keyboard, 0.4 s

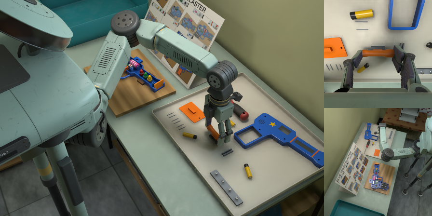R 156 960 842, 0 100 0, 50 0 -87, 77. Base. Camera 1004, -2 71 71, 100 3 0

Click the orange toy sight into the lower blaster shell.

> r30 x11
